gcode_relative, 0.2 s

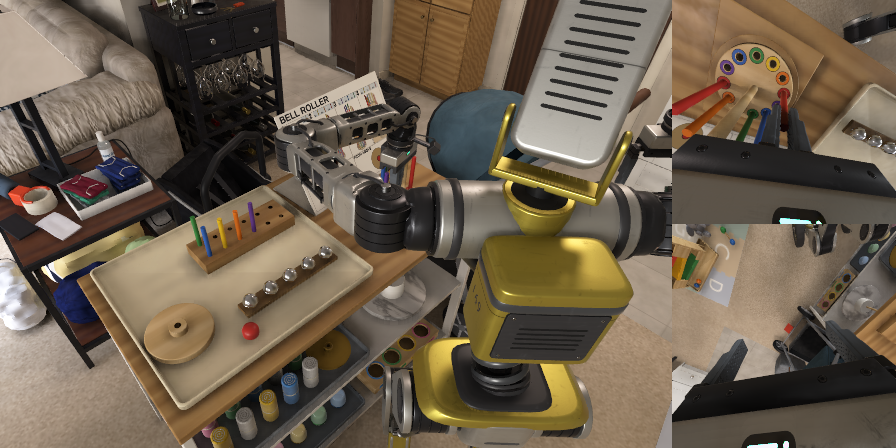R 298 -358 294, 0 0 -100, 0 100 0, 110. L 467 152 144, 0 0 -100, -84 54 0, 11. Base. Camera -483 281 858, 74 2 -67, 3 -100 0

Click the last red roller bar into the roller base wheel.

T2 G91 G1 X0.0 Y-0.1 Z-1.2 A0.0 B0.0 C0.0 S0.0
